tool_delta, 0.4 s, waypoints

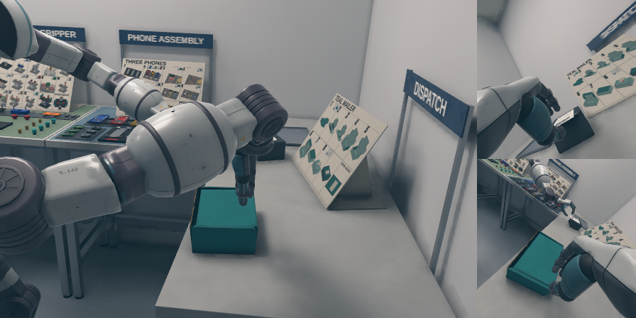R 29 430 910, 0 100 0, 3 0 100, 21, tips 22 37 153, 30 79 155, 6 79 154. L 22 497 1582, 76 62 22, -59 79 -17, 36, tips 21 -30 153, 30 -86 155, 6 -87 155. Base. Camera 1447, 1 36 93, 100 -4 0

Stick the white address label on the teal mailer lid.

R500500500500500500501t500500500i500500500m500500500 L500500535500500500499t500500500i500500500m500500500 B500500500
